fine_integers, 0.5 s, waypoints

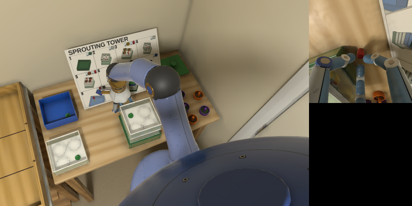R 491 79 48, -8 -5 -100, 58 -81 0, 18, tips 0 -21 144, 13 8 144, -13 8 144. Base. Camera -35 242 1047, 42 -27 -86, -41 -91 9
49119,7890,4759,29652,9538,-1364,1817,0,-2083,14448,1323,772,14369,-1307,759,14388,0,0,0

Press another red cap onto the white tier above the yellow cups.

49112,7981,2536,29585,9727,-1253,3065,0,-2403,14639,1980,1156,14644,-1985,1164,14661,36,-36,6
